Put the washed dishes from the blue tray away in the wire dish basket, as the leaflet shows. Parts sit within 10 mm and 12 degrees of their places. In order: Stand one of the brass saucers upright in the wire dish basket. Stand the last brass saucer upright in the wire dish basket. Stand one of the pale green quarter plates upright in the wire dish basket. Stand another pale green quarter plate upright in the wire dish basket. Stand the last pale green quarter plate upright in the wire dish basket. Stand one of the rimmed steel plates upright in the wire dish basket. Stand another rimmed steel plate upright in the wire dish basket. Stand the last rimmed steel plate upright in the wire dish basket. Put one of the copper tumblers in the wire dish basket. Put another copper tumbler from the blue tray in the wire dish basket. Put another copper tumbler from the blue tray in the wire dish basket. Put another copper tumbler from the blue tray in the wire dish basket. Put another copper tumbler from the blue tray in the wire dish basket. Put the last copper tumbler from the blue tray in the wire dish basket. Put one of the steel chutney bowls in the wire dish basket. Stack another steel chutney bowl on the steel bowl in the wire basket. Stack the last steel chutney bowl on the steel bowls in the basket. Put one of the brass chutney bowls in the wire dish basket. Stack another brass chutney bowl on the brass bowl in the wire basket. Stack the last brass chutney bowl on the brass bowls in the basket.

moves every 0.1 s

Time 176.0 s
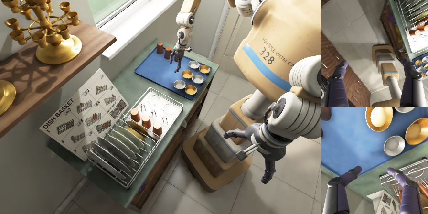C558 R521716468478597491536500407061t500461646i500538646e550605505 L558628293500600500448500586126t500575646i500426647e613557292

R514500550500503500500
R514499550500504500500
R514499550500503501500i500501501
R514500551500503501500e515489507
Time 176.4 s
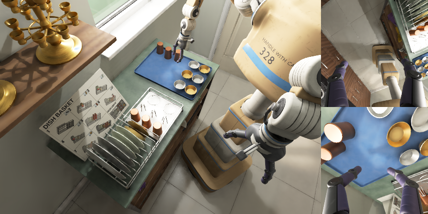C558 R526717490477597492532500405062t500460646i500539647e558597510 L558628293500600500448500586126t500575646i500426647e613557292

R514500550500503500500i500501500
R514500550500504500500
R514500548500504500500
R512502542
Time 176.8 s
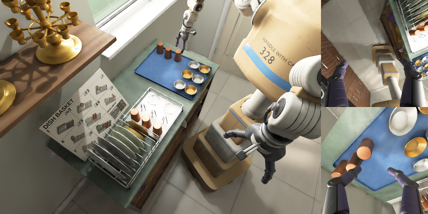C558 R531717512477597493527500404063t500460646i500540646e562594511 L558628293500600500448500586126t500575646i500426647e613557292

R510506532500502501500
R506509519
R503509507
R502505501
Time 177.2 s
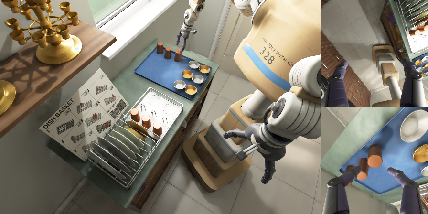C558 R533722519476597493525499403063t500460646i500540646e559599510 L558628293500600500448500586126t500575646i500426647e613557292

R502501499
hold
hold
hold
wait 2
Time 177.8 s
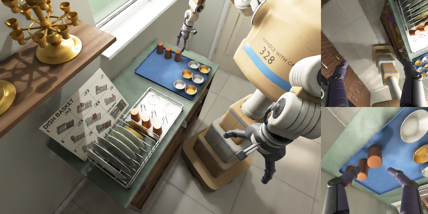C558 R533722519476597494525500403063t500460646i500540646e559599510 L558628293500600500448500586126t500575646i500426647e613557292

R501499499
hold
R501498499
hold
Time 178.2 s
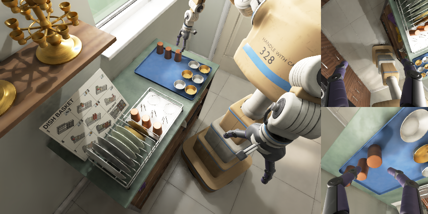C558 R533722518476597494525500403063t500460646i500540646e559599510 L558628293500600500448500586126t500575646i500426647e613557292

hold
R501508500
R501517500
R500522500501500499500
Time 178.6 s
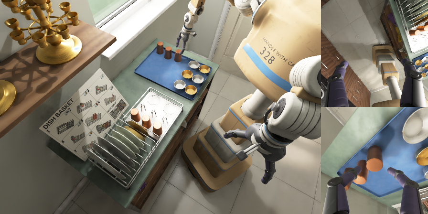C558 R533727519477597494525500403063t500460646i500540646e556604508 L558628293500600500448500586126t500575646i500426647e613557292

R500523500
R501518499e492524492
R502511499e499514497
R503504500
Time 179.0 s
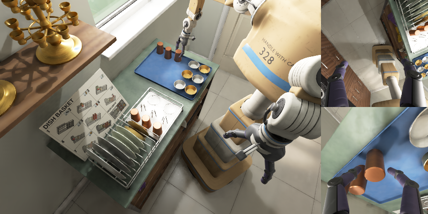C558 R533735519477597494525500403063t500460646i500540646e552613505 L558628293500600500448500586126t500575646i500426647e613557292

hold
hold
Rt500506500i500494500
Rt500512500i500488500
Rt500512500i500488500
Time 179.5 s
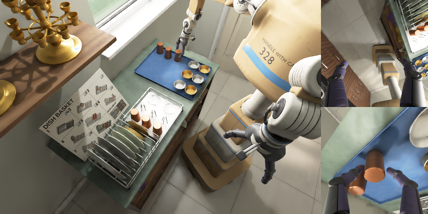C558 R533735518477597494525500403053t500465646i500535646e552613505 L558628293500600500448500586126t500575646i500426647e613557292

Rt500504499i500493499
Rt500513496i500480494
Rt500525491i500464486
Rt500530488i500459482
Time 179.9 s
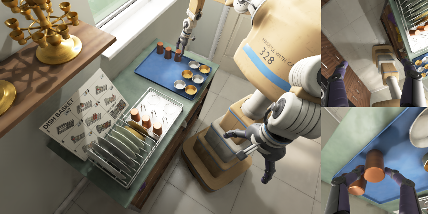C558 R533735519477597494525500403041t500471646i500529646e552613505 L558628293500600500448500586126t500575646i500426647e613557292

Rt500528489i500461483
Rt500529489
Rt500527490i500462484
hold
R501497500t500526491i500463485
R501489500i500464485
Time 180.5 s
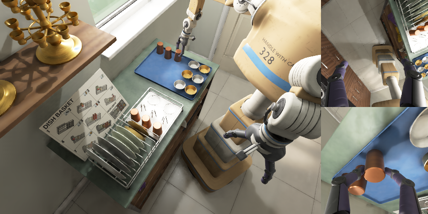C558 R533734519477597494525500403041t500471645i500529646e552613505 L558628293500600500448500586126t500575646i500426647e613557292

R500479497t500525491
R496470488
R490467478
R484475467
